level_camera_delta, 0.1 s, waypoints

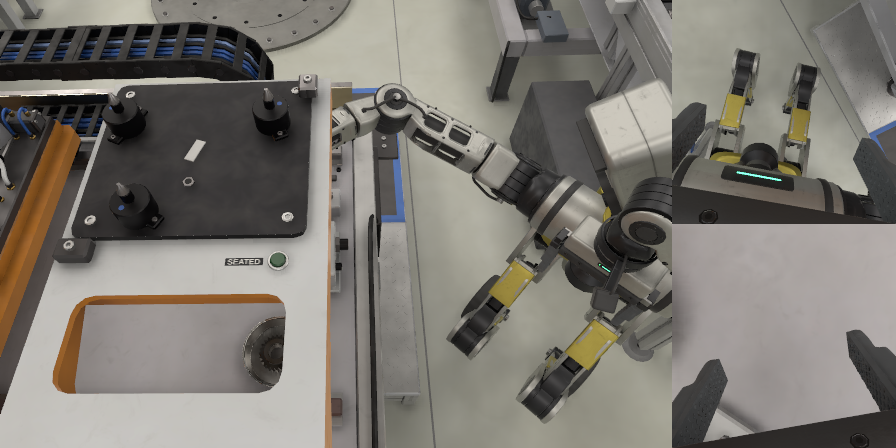R -236 919 525, -35 89 -31, -67 0 74, 90. L 333 664 286, 0 100 0, -70 0 71, 110. Camera 1034, -3 85 52, 100 4 0

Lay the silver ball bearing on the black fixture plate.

R490504550502501498500 L501500500
